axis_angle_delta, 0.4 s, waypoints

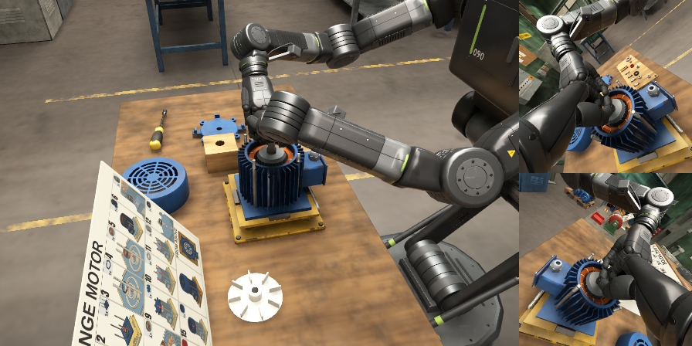R 570 -33 197, 0 23 -97, 3 97 23, 0, tips 34 64 103, 21 41 62, 6 42 66, -10 37 59, -22 37 54. L 571 17 198, 0 -21 -98, 0 98 -21, 0, tips 34 -64 102, 20 -41 62, 5 -40 64, -10 -38 59, -22 -37 54. Base. Camera 730 690 702, -14 -76 -64, -98 20 -1

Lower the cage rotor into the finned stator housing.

right position: -0.5 1.5 0.0; rotation: -0.50 -0.32 0.81 1.6; thumb: 0.0 0.1 -0.1; index: 0.1 0.2 0.3; middle: -0.2 0.3 0.6; ring: 0.0 0.0 0.0; little: 0.1 0.0 0.0
left position: -0.2 -1.3 -0.1; rotation: 0.96 0.04 -0.27 1.1; thumb: 0.0 -0.1 -0.1; index: 0.2 -0.6 0.9; middle: -0.1 -0.1 0.2; ring: 0.0 0.0 0.0; little: 0.0 0.0 0.0
base: 0.0 0.0 0.0
